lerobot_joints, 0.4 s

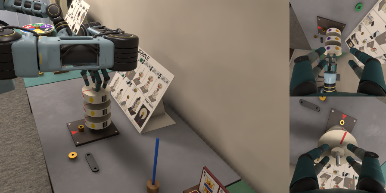R joints 85 26 -97 103 82 -81 -19, 430 -38 231, 3 2 -100, -11 99 1, 42, tips 19 -29 131, 19 30 131, -19 31 131, -19 -30 131. L joints 81 66 -93 107 121 -53 -152, 456 149 276, 3 -68 -73, 100 4 0, 58, tips 18 37 131, 19 -37 131, -19 -37 131, -19 37 131. Torso joints 882. Base. Camera -70 -842 768, 59 61 -53, 74 -67 5
{"right_j1.pos": 85.5, "right_j2.pos": 26.1, "right_j3.pos": -97.0, "right_j4.pos": 103.1, "right_j5.pos": 82.3, "right_j6.pos": -80.7, "right_j7.pos": -18.5, "right_grip.pos": 38, "right_thumb_x.pos": 18.6, "right_thumb_y.pos": -28.8, "right_thumb_z.pos": 131.0, "right_index_x.pos": 18.6, "right_index_y.pos": 29.7, "right_index_z.pos": 131.0, "right_middle_x.pos": -18.6, "right_middle_y.pos": 30.6, "right_middle_z.pos": 130.9, "right_ring_x.pos": -18.6, "right_ring_y.pos": -30.4, "right_ring_z.pos": 131.0, "left_j1.pos": 80.7, "left_j2.pos": 66.2, "left_j3.pos": -93.4, "left_j4.pos": 107.0, "left_j5.pos": 120.6, "left_j6.pos": -53.3, "left_j7.pos": -152.0, "left_grip.pos": 52, "left_thumb_x.pos": 18.1, "left_thumb_y.pos": 37.0, "left_thumb_z.pos": 130.9, "left_index_x.pos": 18.6, "left_index_y.pos": -37.2, "left_index_z.pos": 131.2, "left_middle_x.pos": -18.6, "left_middle_y.pos": -37.2, "left_middle_z.pos": 131.3, "left_ring_x.pos": -18.6, "left_ring_y.pos": 36.8, "left_ring_z.pos": 131.1, "t1.pos": 882.0, "forward.pos": 0.0, "left.pos": 0.0, "turn_left.pos": 0.0}

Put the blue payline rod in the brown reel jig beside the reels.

{"right_j1.pos": 85.9, "right_j2.pos": 26.2, "right_j3.pos": -96.5, "right_j4.pos": 103.3, "right_j5.pos": 82.9, "right_j6.pos": -81.3, "right_j7.pos": -18.6, "right_grip.pos": 39, "right_thumb_x.pos": 18.6, "right_thumb_y.pos": -30.2, "right_thumb_z.pos": 131.0, "right_index_x.pos": 18.6, "right_index_y.pos": 29.4, "right_index_z.pos": 131.0, "right_middle_x.pos": -18.6, "right_middle_y.pos": 30.8, "right_middle_z.pos": 130.8, "right_ring_x.pos": -18.6, "right_ring_y.pos": -31.1, "right_ring_z.pos": 131.1, "left_j1.pos": 80.7, "left_j2.pos": 66.2, "left_j3.pos": -93.4, "left_j4.pos": 106.9, "left_j5.pos": 120.6, "left_j6.pos": -53.3, "left_j7.pos": -152.1, "left_grip.pos": 52, "left_thumb_x.pos": 18.1, "left_thumb_y.pos": 37.0, "left_thumb_z.pos": 130.9, "left_index_x.pos": 18.6, "left_index_y.pos": -37.4, "left_index_z.pos": 131.4, "left_middle_x.pos": -18.6, "left_middle_y.pos": -37.4, "left_middle_z.pos": 131.3, "left_ring_x.pos": -18.6, "left_ring_y.pos": 37.0, "left_ring_z.pos": 131.1, "t1.pos": 882.0, "forward.pos": 0.0, "left.pos": -0.1, "turn_left.pos": 0.0}
